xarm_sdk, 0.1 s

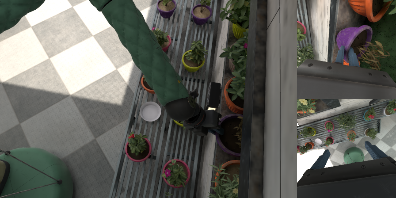R 795 13 997, 0 0 -100, 0 -100 0, 110. L 944 363 797, 67 1 -74, 74 -1 67, 14. Camera 799 73 1602, -13 41 -90, 98 22 -4
right.set_servo_cartesian([795.0, 12.6, 996.8, 179.9, 0.1, 0.0])
right.set_gripper_position(850)
left.set_servo_cartesian([943.7, 363.0, 796.7, 137.6, -0.6, 90.1])
left.set_gripper_position(111)

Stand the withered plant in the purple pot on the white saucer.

right.set_servo_cartesian([794.8, 12.5, 997.1, 179.9, 0.0, 0.0])
left.set_servo_cartesian([943.6, 362.8, 794.9, 137.9, -0.5, 90.1])
left.set_gripper_position(3)
